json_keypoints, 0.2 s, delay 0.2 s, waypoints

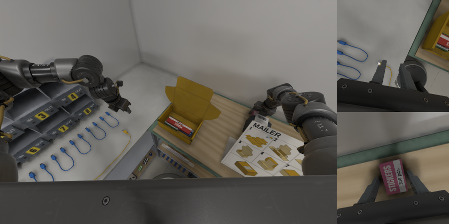R 577 -657 24, 14 -10 -98, -58 -81 0, 67. L 500 227 206, 21 -9 -97, -43 -91 0, 32. Base. Head -1 54. Camera 123 -1 712, 58 -1 -81, -2 -100 0
{"right": {"points": [560.1, -644.6, 142.6, 602.4, -621.4, 24.5, 551.8, -691.8, 24.4]}, "left": {"points": [475.4, 238.3, 322.9, 489.2, 203.8, 205.9, 511.1, 250.5, 206.1]}, "base": [0.0, 0.0, 0.000], "head": [-0.020, 0.951]}

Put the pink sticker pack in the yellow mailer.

{"right": {"points": [559.7, -644.3, 142.4, 600.9, -623.5, 24.3, 553.2, -689.7, 24.2]}, "left": {"points": [475.4, 237.9, 323.2, 489.4, 203.6, 206.2, 511.1, 250.3, 206.4]}}
